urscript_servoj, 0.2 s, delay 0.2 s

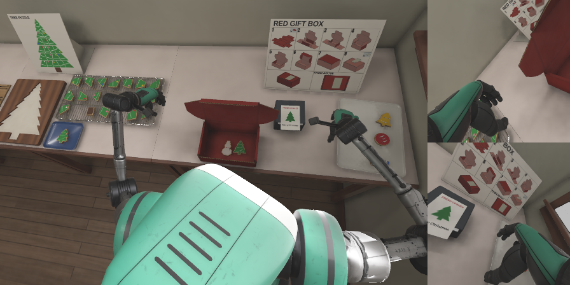R joints 36 77 -31 122 48 -74 55, 486 -344 919, -1 -5 -100, 97 -25 0, 80, tips 15 -1 125, 24 94 126, 6 94 125, -10 40 66, -21 39 59. L joints 30 38 10 112 52 -98 -8, 502 338 978, 0 0 -100, -94 35 -1, 36, tips 15 -22 124, 21 -72 126, 4 -72 125, -12 -73 121, -27 -75 109. Torso joints 236. Base. Camera 65 -44 1764, 36 16 -92, 13 -98 -12
servoj([0.6242, 1.3476, -0.5372, 2.1340, 0.8331, -1.2957, 0.9634]) # right
rq_move(42) # right
set_thumb([0.015, -0.001, 0.125]) # right
set_index([0.024, 0.094, 0.126]) # right
set_middle([0.006, 0.094, 0.125]) # right
set_ring([-0.010, 0.040, 0.066]) # right
set_little([-0.021, 0.039, 0.059]) # right
servoj([0.5220, 0.6688, 0.1686, 1.9515, 0.9139, -1.7112, -0.1441]) # left
rq_move(160) # left
set_thumb([0.015, -0.022, 0.124]) # left
set_index([0.021, -0.072, 0.126]) # left
set_middle([0.004, -0.072, 0.125]) # left
set_ring([-0.012, -0.073, 0.121]) # left
set_little([-0.027, -0.075, 0.109]) # left
set_torso([0.236])
set_base([0.000, 0.000, 0.0000])

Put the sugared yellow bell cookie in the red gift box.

servoj([0.6458, 1.3156, -0.5242, 1.8644, 0.8609, -1.1942, 0.7951]) # right
set_thumb([0.015, 0.000, 0.125]) # right
set_index([0.024, 0.095, 0.126]) # right
set_middle([0.006, 0.095, 0.125]) # right
servoj([0.5227, 0.6689, 0.1677, 1.9508, 0.9136, -1.7113, -0.1441]) # left
rq_move(159) # left
set_thumb([0.015, -0.021, 0.124]) # left
set_ring([-0.012, -0.072, 0.121]) # left
set_little([-0.028, -0.074, 0.109]) # left
